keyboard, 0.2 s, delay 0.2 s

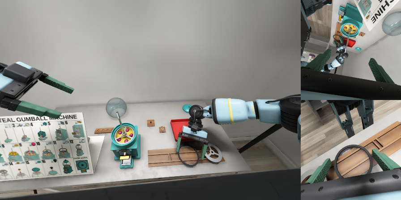R 198 536 197, -23 68 -70, -95 0 31, 108. L -264 203 222, 65 74 16, -25 0 97, 100. Base. Camera 575, 0 67 74, 100 0 0

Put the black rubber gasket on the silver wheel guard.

R> f3
